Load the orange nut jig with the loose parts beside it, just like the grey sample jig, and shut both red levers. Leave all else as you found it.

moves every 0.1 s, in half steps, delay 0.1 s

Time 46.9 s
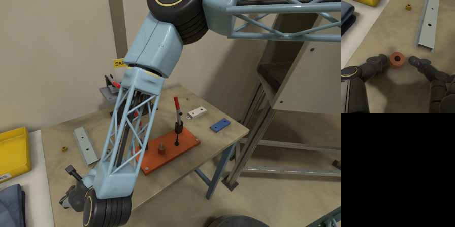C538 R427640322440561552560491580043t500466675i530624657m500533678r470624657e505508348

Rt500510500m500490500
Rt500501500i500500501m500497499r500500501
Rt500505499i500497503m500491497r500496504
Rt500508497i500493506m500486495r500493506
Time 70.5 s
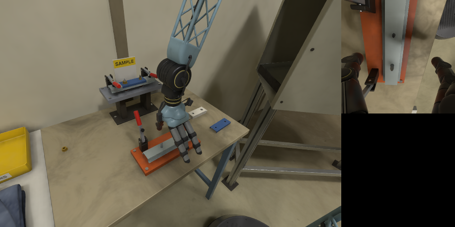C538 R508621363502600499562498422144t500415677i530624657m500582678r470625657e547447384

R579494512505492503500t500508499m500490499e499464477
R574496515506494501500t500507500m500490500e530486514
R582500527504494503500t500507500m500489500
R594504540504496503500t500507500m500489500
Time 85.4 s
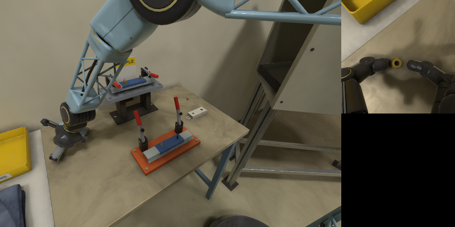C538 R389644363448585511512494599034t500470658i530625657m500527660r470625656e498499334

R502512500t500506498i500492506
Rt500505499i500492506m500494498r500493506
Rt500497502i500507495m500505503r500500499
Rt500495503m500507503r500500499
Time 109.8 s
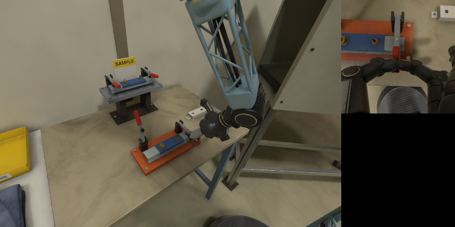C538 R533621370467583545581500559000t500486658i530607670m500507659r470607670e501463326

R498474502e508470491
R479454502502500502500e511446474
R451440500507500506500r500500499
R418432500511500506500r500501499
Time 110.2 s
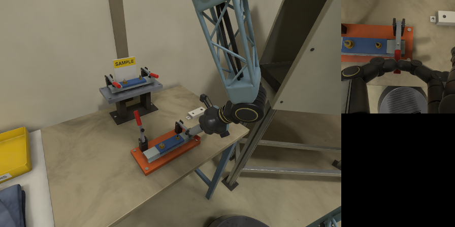C538 R531615370466582546581500559000t500486658i530610668m500507659r470610668e503457324

R396434501514500509500r500500499e512430413
R381438502516500511500e509444404
R377442501518500512500e507458405
R375444501518500512500e508466410
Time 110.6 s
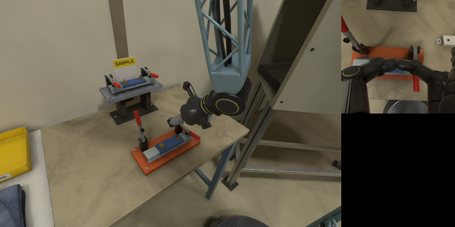C538 R510602371461575553581500559000t500486658i530610668m500507659r470610668e505443309

R377446503518500512500r500501500e507478414
R376448507518500512500e506488420
R375448511516500511500e503496427
R383462523516500511500
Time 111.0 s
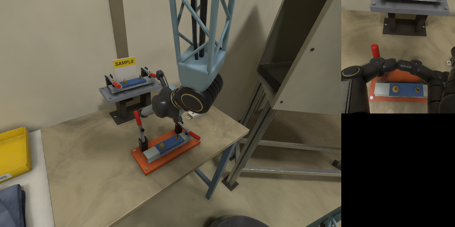C538 R485591372456566561581500559000t500486658i530610668m500507659r470611667e507437293

R398486538512500511500
R428520544509500508500
R458546536505500505500e467566510
R489560514e469570504
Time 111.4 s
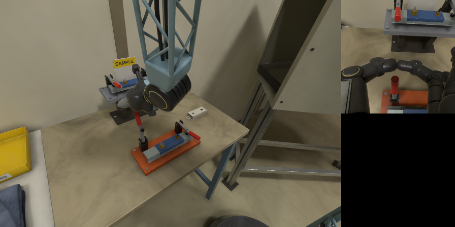C538 R466590379452559565581500559000t500486658i530610668m500507659r470611668e505442288

R506562491502500500500
R524546472498500498500
R538520453495500495500
R549496439491500494500
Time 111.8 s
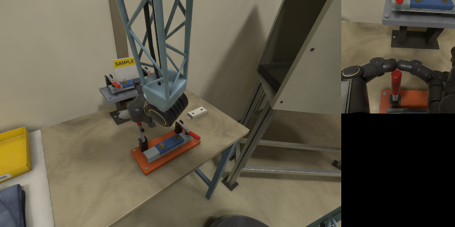C538 R468600376453559565581500559000t500486658i530610668m500507659r470611668e500453287

R551488431487500491500e523452478
R551496431486500489500e522454480
R549506432486500489500e518464483
R550518435486500489500e512476490
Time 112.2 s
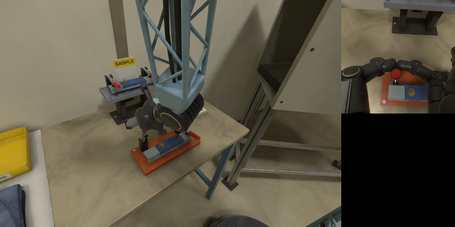C538 R478599363456567560581499559000t500486658i530610668m500507659r470611668e504445283

R548528436484500489500t500502499m500498500e507488493
R545540440484500489500
R540550445486500491500
R536554454486500491500
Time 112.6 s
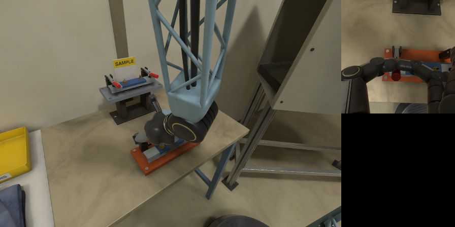C538 R487605350461575553581500559000t500486658i530610668m500507659r470611668e505442281

R528554463487500491500
R520548473489500492500e487526514
R514542482491500492500e487526512
R509532487493500494500e491520514
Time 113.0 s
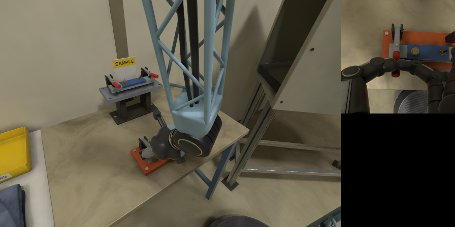C538 R493616343466581548581500559000t500486658i530610668m500507659r470611668e502448283

R506526491495500497500e493516515
R505518495e495512513
R502508498496498499500e498504508
R500502500e499500504
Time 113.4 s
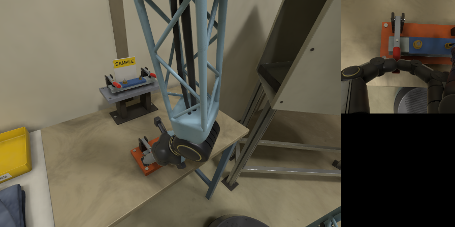C538 R494621341468583545581500559000t500486658i530610668m500507659r470611668e501452285

Re500498502
hold
R500498500i500501499
R500484500t500497500i500504497m500505500r500503498
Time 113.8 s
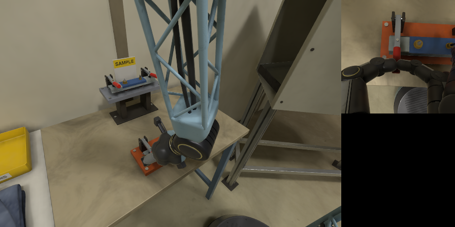C538 R494621341467584544581500559000t500486658i530610668m500507659r470611668e501452286

R502466498502500500500t500487502i500510492m500517501r500510493
R508442491509500506500t500480500i500513490m500525501r500513490
R514424480516502509500t500482500m500521501
R520414471522502515500i500506495
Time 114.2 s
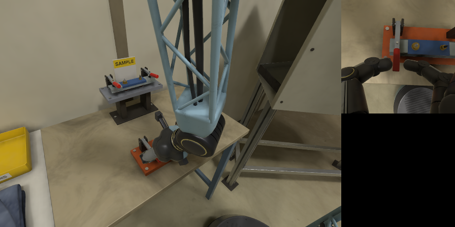C538 R495613340465581547581500559028t500473659i530621660m500525660r470621660e503446283

R523412468525502517500t500494500e535470391
R522424472523500517500r500501499e533482397
R517438477520500514500r500501499
R511458484514502509500
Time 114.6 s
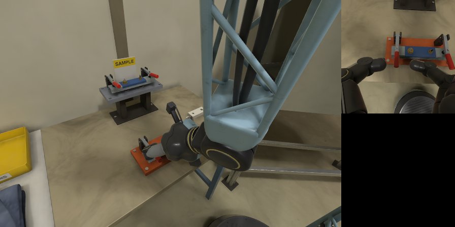C538 R499596334458570558581500559044t500465658i530624657m500533661r470624657e510439265

R508472491511502506500
R503486496
R502494498504500503500
hold
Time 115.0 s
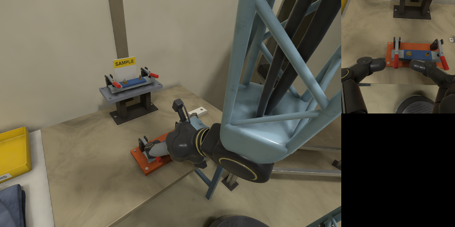C538 R500591333456565562581500559045t500465658i530624657m500533661r470625657e513437257

hold
hold
hold
hold
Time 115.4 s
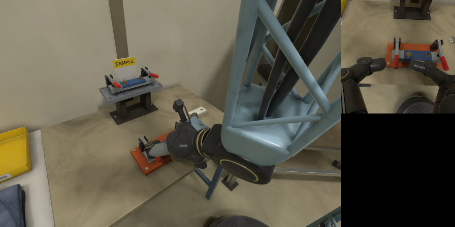C538 R500591333455564562581500559045t500465658i530624657m500533661r470625657e513438257

hold
hold
hold
hold
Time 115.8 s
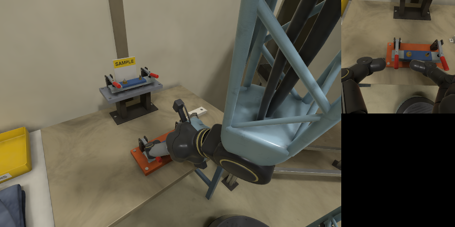C538 R500591333455564562581500559045t500465658i530624657m500533661r470625657e513438256

done
